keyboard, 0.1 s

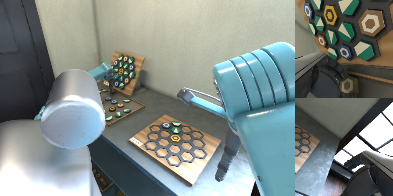R 190 254 222, 0 100 0, 83 0 56, 96, tips 15 -12 123, 21 106 124, 4 106 125. L -264 504 1100, 0 100 0, 19 0 -98, 39, tips 15 -19 124, 21 -74 125, 4 -74 125. Base. Camera 550, 1 46 89, 100 -3 0

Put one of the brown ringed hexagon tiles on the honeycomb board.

L> d6 r4 s5 x15
